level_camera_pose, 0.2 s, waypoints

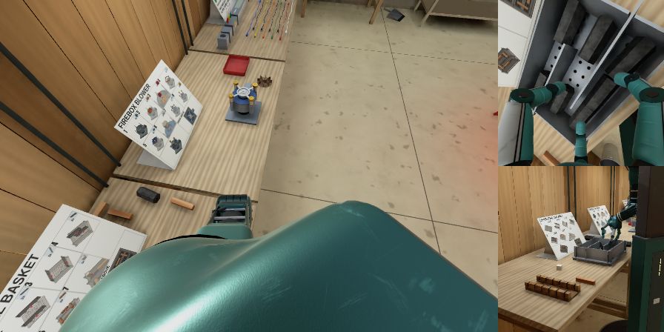R -182 728 -57, -37 93 8, 91 37 -18, 95, tips 0 -37 152, 57 33 152, -57 33 152. Base. Camera 853, 0 86 52, 100 0 0
R455682236463593508591537482095t500500500i500500500m500500500 B500500500

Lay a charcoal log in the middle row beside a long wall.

R455682236464593508591537481096
